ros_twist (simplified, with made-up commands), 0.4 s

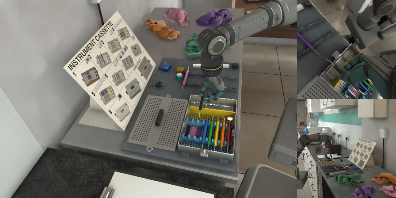R 423 194 84, 52 14 -84, -81 -24 -54, 5, tips 12 31 104, 17 48 106, 4 49 105. Base. Camera 189 779 642, 48 -57 -67, -82 -56 -11

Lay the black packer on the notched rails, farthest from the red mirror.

twist: {linear: {x: -0.008, y: 0.141, z: -0.027}, angular: {x: 0.00, y: -0.05, z: -0.01}}
gripper: {position: 0.000}
thumb: {thumb_x: 0.000, thumb_y: 0.000, thumb_z: 0.000}
index: {index_x: 0.000, index_y: 0.000, index_z: 0.000}
middle: {middle_x: 0.000, middle_y: 0.000, middle_z: 0.000}
cmd_vel: {linear: {x: 0.000, y: 0.000}, angular: {z: 0.000}}
